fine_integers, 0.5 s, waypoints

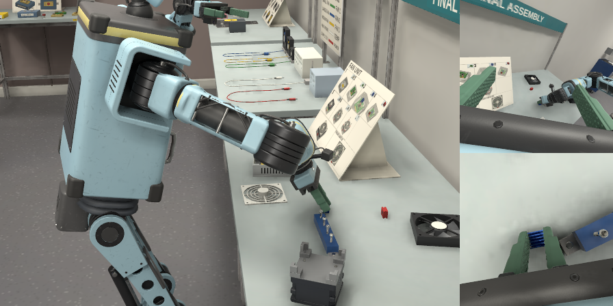R 459 -294 20, 45 -27 -85, -52 -85 0, 21. L 386 216 460, 49 -87 -7, -86 -49 14, 110. Base. Camera -220 -1513 756, 29 87 -39, 94 -33 -2
45920,-29407,2043,27818,-7795,7872,2093,38600,21635,46036,16708,-8278,14372,11000,0,0,0

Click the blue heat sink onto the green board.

45630,-24460,6778,29366,-3691,8332,0,38596,21632,46038,16708,-8279,14372,11000,-5,27,-1
